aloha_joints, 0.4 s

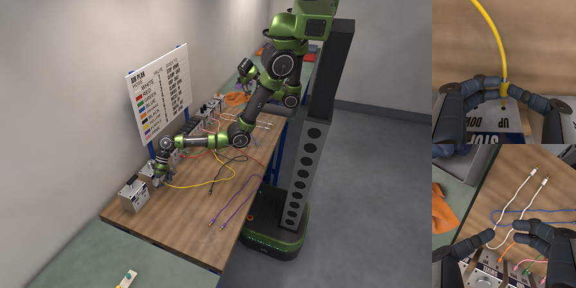R joints -5 -10 136 -40 -106 -142, 360 -276 201, -15 -10 -98, -58 82 1, 26, tips 0 -22 129, 12 21 130, -12 21 130. L joints 30 17 77 -34 -73 -119, 512 535 44, 0 0 -100, 5 100 0, 7, tips 0 12 127, 12 -12 130, -12 -12 130. Torso joints 707. Base. Camera -95 1185 969, 34 -71 -62, -91 -41 -3
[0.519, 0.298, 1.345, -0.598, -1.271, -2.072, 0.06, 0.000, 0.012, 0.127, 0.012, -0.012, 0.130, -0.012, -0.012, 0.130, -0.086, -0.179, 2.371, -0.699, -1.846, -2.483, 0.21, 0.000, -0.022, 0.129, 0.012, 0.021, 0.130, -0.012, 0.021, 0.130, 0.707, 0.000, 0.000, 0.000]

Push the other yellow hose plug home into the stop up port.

[0.507, 0.341, 1.265, -0.609, -1.247, -2.038, 0.00, 0.000, 0.001, 0.120, 0.012, -0.001, 0.123, -0.012, -0.001, 0.125, -0.086, -0.178, 2.370, -0.699, -1.846, -2.483, 0.21, 0.000, -0.023, 0.129, 0.012, 0.021, 0.130, -0.012, 0.021, 0.130, 0.707, 0.000, 0.000, 0.000]
